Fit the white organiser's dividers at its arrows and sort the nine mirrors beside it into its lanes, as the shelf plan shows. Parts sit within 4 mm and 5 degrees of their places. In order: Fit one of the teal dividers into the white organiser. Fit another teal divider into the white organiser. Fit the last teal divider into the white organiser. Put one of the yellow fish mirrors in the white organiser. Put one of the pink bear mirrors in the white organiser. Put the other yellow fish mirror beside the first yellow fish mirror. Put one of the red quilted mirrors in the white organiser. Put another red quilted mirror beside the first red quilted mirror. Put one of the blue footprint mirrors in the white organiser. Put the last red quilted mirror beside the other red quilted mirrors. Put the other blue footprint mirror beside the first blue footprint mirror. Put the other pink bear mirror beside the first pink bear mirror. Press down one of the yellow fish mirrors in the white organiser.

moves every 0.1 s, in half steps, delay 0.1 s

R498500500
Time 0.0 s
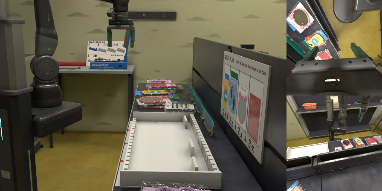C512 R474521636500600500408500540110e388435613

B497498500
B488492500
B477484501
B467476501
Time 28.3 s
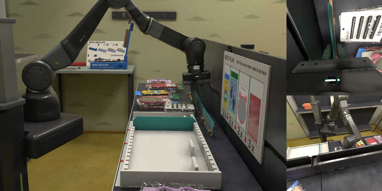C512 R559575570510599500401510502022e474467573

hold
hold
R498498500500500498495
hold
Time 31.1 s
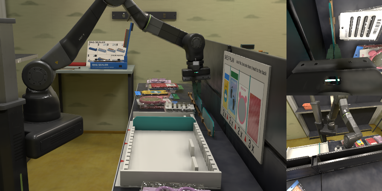C512 R558570570511599500401511502003e471464572

R488452497
R482448493500502502500
R475452482500506502500
R462464467502512504500
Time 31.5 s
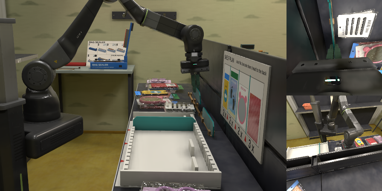C512 R555560569510599500401510503003e465459571

R449476450501518508500
R438484439501522508500
R433490433501524510500
R439492429501526508500
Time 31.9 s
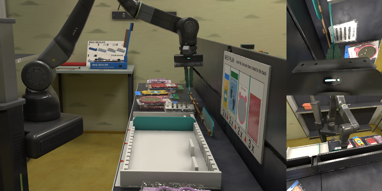C512 R544556558505600500402505517003e458453565

R451496430501528508500
R463498431500530506500
R475500430500532502500
R479500432500534500500
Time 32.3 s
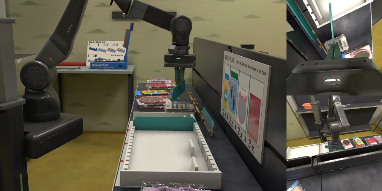C512 R535555543500600500408500538003e455451558

R481498434500534500500
R481498436498534500500
R481498436498536500500
R481500434500536500500
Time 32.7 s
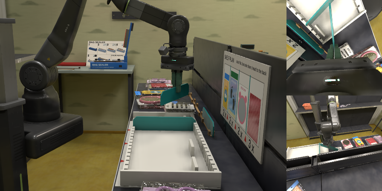C512 R531555528501600500421500561003e454451552

R483500433500534500500
R483500433500534500500
R483498433500534500500
R483500433500536500500
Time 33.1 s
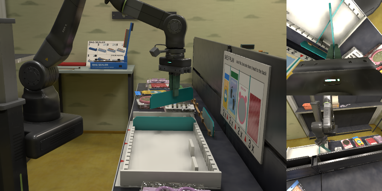C512 R528555513501600500440500580003e453451546

R485502433498536500500
R485502433498534500500
R485502433500534500500
R483504435500534500500
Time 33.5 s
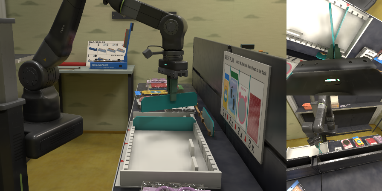C512 R525556498501600500463500593003e454453539

R481504436500534500500
R483502437500536500500
R487502435498534500500
R488506439498528500500
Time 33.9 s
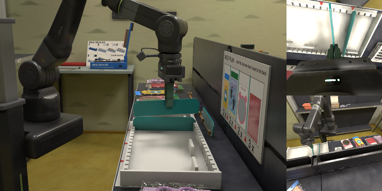C512 R521557484501600500489500599003e455455532

R490512447500520500500
R491520459500512500500
R494526468
R497528482498502500500
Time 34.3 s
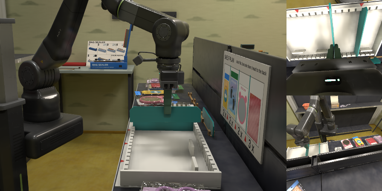C512 R520561473500600500502500600003e457459526

R499526492
R498520500
R500512502
hold
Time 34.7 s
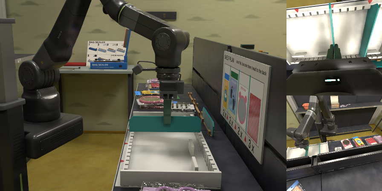C512 R519566470500600500502500600003e459461524

hold
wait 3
R500498504
hold
R500498504
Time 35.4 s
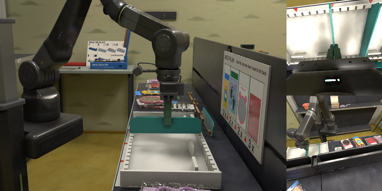C512 R520566471501600500502500600003e459461524

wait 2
R500500504
R500502504
R502502504
R502502506502500500500
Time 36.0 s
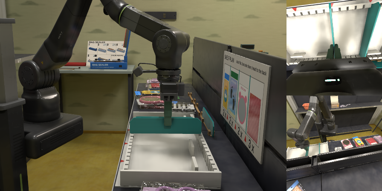C512 R520567471501600500502500600003e459461524

R502504506
R500506504
R500506504
R500508504
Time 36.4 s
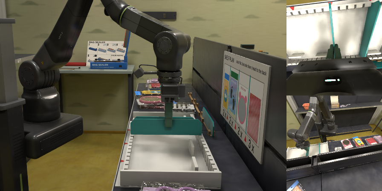C512 R521568472501600500502500600003e460462524

R500498502
R500496502
hold
hold
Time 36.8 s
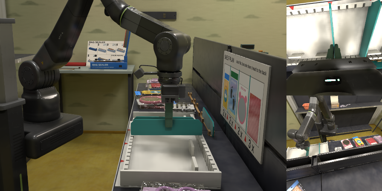C512 R521568472500600501502499600003e460462524

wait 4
R498498504
R496498504
hold
R498502502500498502500
R498504502
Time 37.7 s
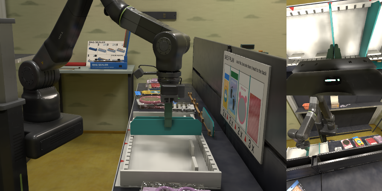C512 R520568472500600500502500600003e460462524

R498506504
R498506504
R498506504
R500508504
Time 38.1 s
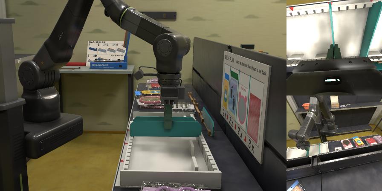C512 R520570472500600500502500600003e461462524

R500508504
R500508502
R500506502
R500504504
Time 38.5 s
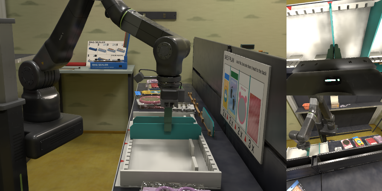C512 R520572472499600500502500600003e462463523

R500508504
R500498502500500500500
hold
R498494502500500498500
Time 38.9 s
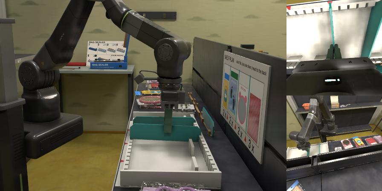C512 R520572472499600500502500600003e462463523

R498498504
hold
hold
hold
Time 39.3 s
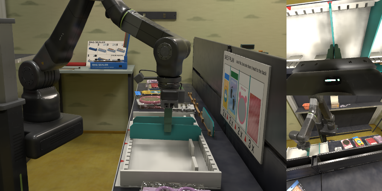C512 R520572472499600500503500600003e462463523

R500498502500498498500
hold
R500500502
R502502502
R500504500
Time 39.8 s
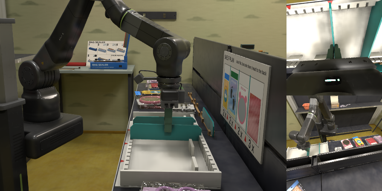C512 R521572471500600500502500600003e462463523

R498506500
R498506500
R498506502
R500504502
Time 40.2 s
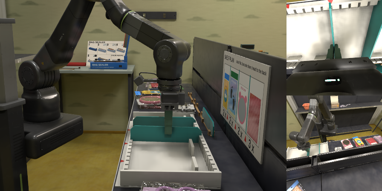C512 R520574471500600501502499600003e462464523

R500504502
R500506502
R500508502
R500506504
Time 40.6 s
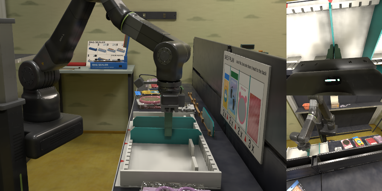C512 R520575471501600501502499600003e463465522

R500506504
R500510504
R500498502
hold
hold
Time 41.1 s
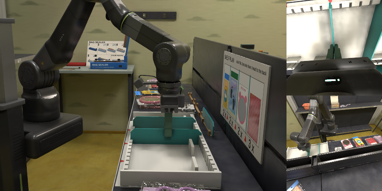C512 R520575471500600501502499600003e463465522

hold
hold
hold
R500500502500500500514
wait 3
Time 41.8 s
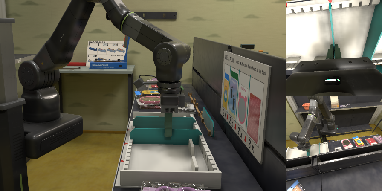C512 R521575471500600501502499600017e463465522

R498488502498500500505
R498470502
R498460504500500500500
R498460506
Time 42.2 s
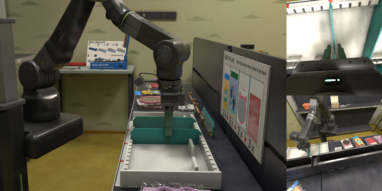C512 R521571471500600500502500600022e461463523

R500468504
hold
hold
hold
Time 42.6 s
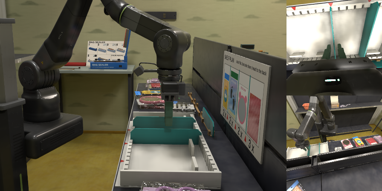C512 R521566471500600500502500600022e460461524

hold
R500496506500496500500
R503494508500488500500
R505490512498480500500
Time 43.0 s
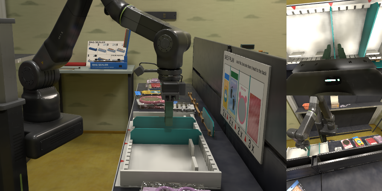C512 R521566472500600500498500600022e460461525

R507488517498472500500
R508484523500468500500
R512484525500466500500
R516486525498464500500
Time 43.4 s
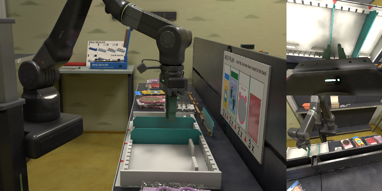C512 R523563476500600500475500597022e460460527

R520492528498464500500
R522496532498464498500
R524498534498464498500
R523500536498466498500
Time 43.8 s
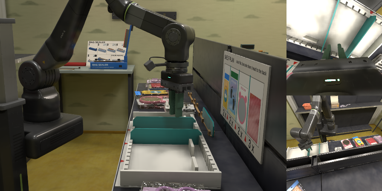C512 R528562482501600499450502586022e461460531

R523502536498466498500
R523500536498464498500
R524496534498464498500
R522494532498466498500
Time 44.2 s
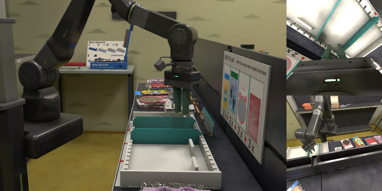C512 R533562490503600498429504570022e462460535

R520494532500466498500
R522496532500464498500
R524498532498464498500
R526498534498464498500
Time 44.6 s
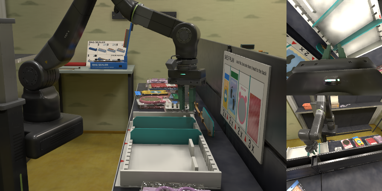C512 R538562496505600498413505548022e464460538

R526498534498466498500
R526500534498466496500
R524500534498464496500
R524500534498466498500
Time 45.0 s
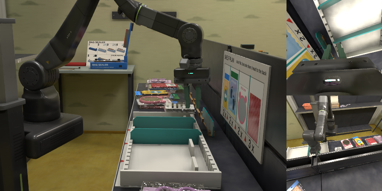C512 R544562503507600498403507523022e466461541

R526500532498468498500
R528504530500474498500
R530510526500480498500
R531514520
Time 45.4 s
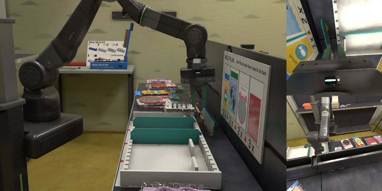C512 R551563509509600499400509503022e469463543

R527516516500496496500
R519514511
R511508509
R506502506
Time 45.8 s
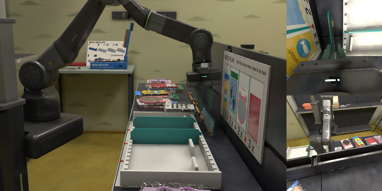C512 R555566512510599500401510502022e473466544

hold
hold
R498500500
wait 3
R496498500
hold
hold
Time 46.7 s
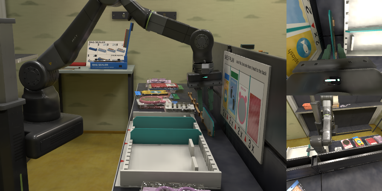C512 R556567512510599500401510502022e473466544

hold
R500502500
R500504502
R500506502
R500508502
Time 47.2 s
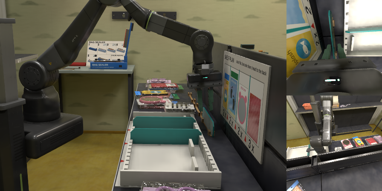C512 R556567512510599500401510502022e473467544

R500510502
R500510502
R500508502
R500506502
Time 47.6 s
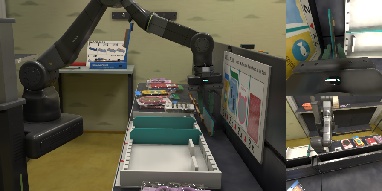C512 R556570512510599500401510502022e474468544

R500506502
R500508502
R498510502
R498510502
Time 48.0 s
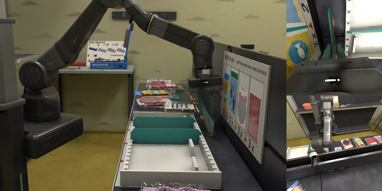C512 R557572513510599500401510502022e475469544

R498508502
R498508502
R498508500
R500508500
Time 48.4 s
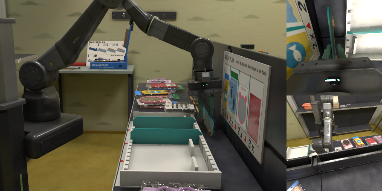C512 R556574513510599500401510502022e476469544

R500506500
hold
hold
R498498500
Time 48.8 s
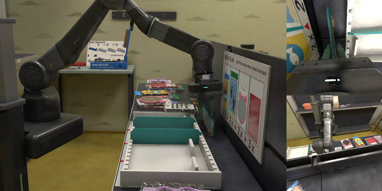C512 R557575512510599500401510502022e476470544

hold
R498498500500502500495
hold
hold
R498498502498500500495
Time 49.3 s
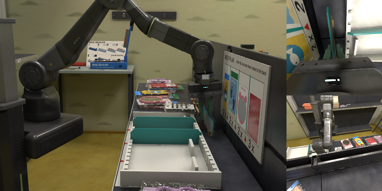C512 R557575512510599500401510503017e476470544

hold
R498498502500500500497
hold
R498500500500500500497
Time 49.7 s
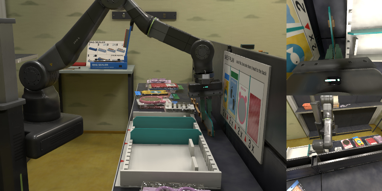C512 R557575512510599499401510502008e476470544

hold
hold
R494500502
R494500502500500500497
hold
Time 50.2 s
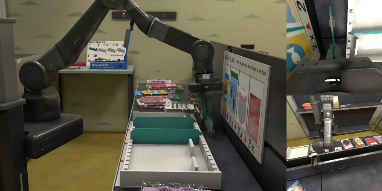C512 R557575512511599499401511502003e476470544

hold
R494498500500500502505
R494496500
R494492500
R494488500
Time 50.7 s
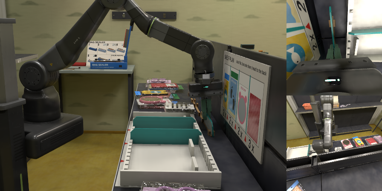C512 R557575512511599499401511502003e476470544

R494484500
R494484502
R494490502
R494492502
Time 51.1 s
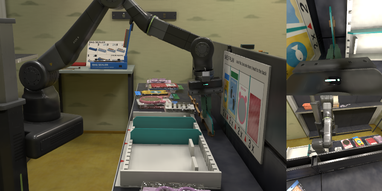C512 R557572512511599499401511502003e475469544

R494494500
hold
hold
R500498502
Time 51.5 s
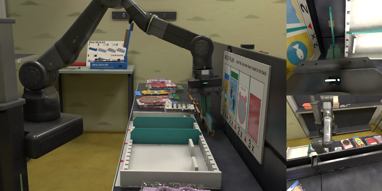C512 R556572512510599499401510502003e475468544

hold
R498494502
R494486504
R492470503
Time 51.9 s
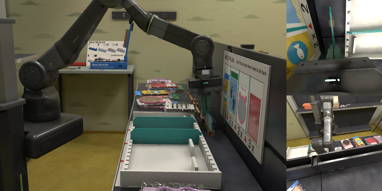C512 R556571512510599499401510502003e474468544

R492454501
R488446495502502500500
R481446489502504502500
R468452474502510504500
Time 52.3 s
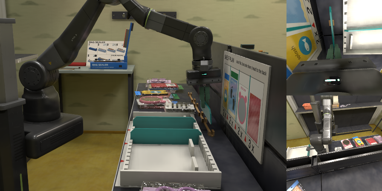C512 R554561512510599500401510503003e469463544

R453466456502518506500
R442478442501524508500
R437486435501528510500
R441490436501532508500
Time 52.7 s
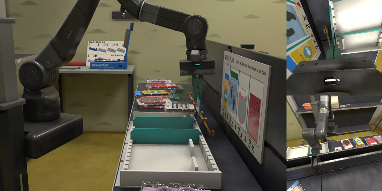C512 R544555501505600500402505518003e464460539

R446494440501532508500
R456496445500532506500
R468498450500534504500
R477500452500536502500
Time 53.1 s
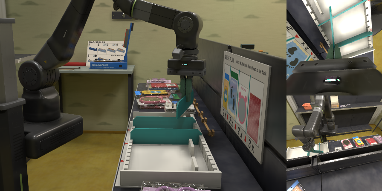C512 R534554488500600500409500541003e461459534

R483502455500536500500
R483502455500536500500
R483502455498536500500
R483502455498536500500
